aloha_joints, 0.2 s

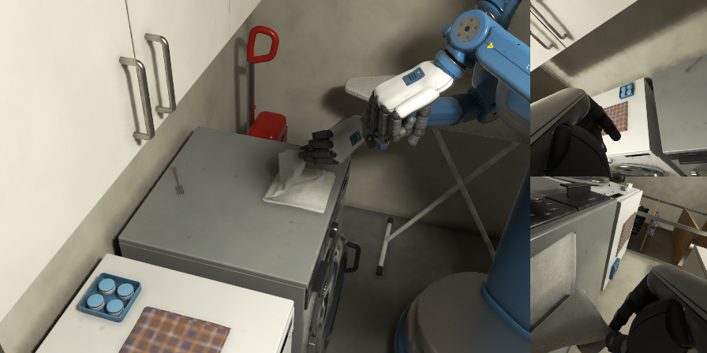R joints -27 14 9 133 1 -35 -61, 563 -432 994, 65 -67 -36, 71 70 -1, 0, tips 22 56 175, 26 75 177, 9 64 89, -14 61 80, -31 59 73. L joints 102 32 -84 124 70 -83 74, 599 -23 1317, 0 -1 -100, -94 35 0, 43, tips 21 -22 177, 21 -111 178, 8 -62 105, -14 -57 93, -30 -56 85. Torso joints 534. Camera 1300 740 2044, -35 -68 -64, -89 46 0
[1.777, 0.562, -1.462, 2.168, 1.219, -1.452, 1.288, 0.32, 0.021, -0.022, 0.177, 0.021, -0.111, 0.178, 0.008, -0.062, 0.105, -0.014, -0.057, 0.093, -0.030, -0.056, 0.085, -0.477, 0.241, 0.164, 2.324, 0.014, -0.602, -1.065, 0.00, 0.022, 0.056, 0.175, 0.026, 0.075, 0.177, 0.009, 0.064, 0.089, -0.014, 0.061, 0.080, -0.031, 0.059, 0.073, 0.534]

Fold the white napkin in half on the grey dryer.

[1.777, 0.561, -1.462, 2.168, 1.218, -1.452, 1.288, 0.32, 0.021, -0.022, 0.177, 0.021, -0.111, 0.178, 0.009, -0.061, 0.105, -0.014, -0.058, 0.093, -0.030, -0.056, 0.084, -0.537, 0.185, 0.121, 2.292, -0.120, -0.477, -1.034, 0.00, 0.024, 0.079, 0.166, 0.028, 0.053, 0.167, 0.009, 0.063, 0.089, -0.014, 0.061, 0.079, -0.030, 0.059, 0.074, 0.534]
